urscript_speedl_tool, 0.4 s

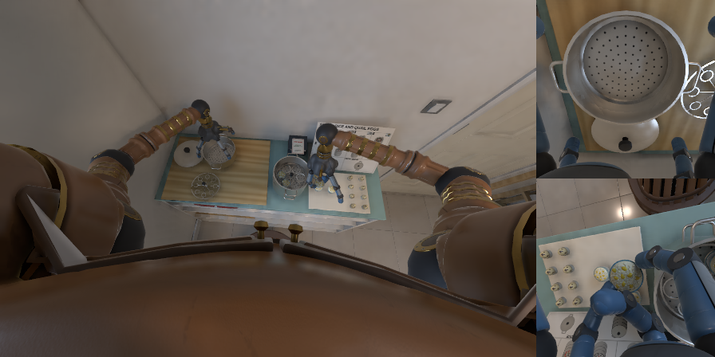R 256 822 331, 12 94 -32, -46 34 82, 96, tips 0 -141 158, 31 0 180, 0 -26 113, -31 0 180. L -309 907 612, 0 100 -1, 67 0 -74, 195, tips 0 124 169, 123 0 170, 0 -124 170, -124 0 170. Base. Camera 1050, 0 92 39, 100 0 0

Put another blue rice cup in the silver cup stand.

speedl(in_tool([0.142, 0.148, -0.031, 0.00, -0.05, -0.17]), a=5) # right
rq_move(131) # right
set_thumb([0.000, 0.000, 0.000]) # right
set_index([0.000, 0.000, 0.000]) # right
set_middle([0.000, 0.000, 0.000]) # right
set_ring([0.000, 0.000, 0.000]) # right
speedl(in_tool([-0.001, -0.001, 0.000, 0.00, 0.00, 0.00]), a=5) # left
rq_move(1) # left
set_thumb([0.000, 0.000, 0.000]) # left
set_index([0.000, 0.000, 0.000]) # left
set_middle([0.000, 0.000, 0.000]) # left
set_ring([0.000, 0.000, 0.000]) # left
set_base([0.000, 0.000, 0.000])
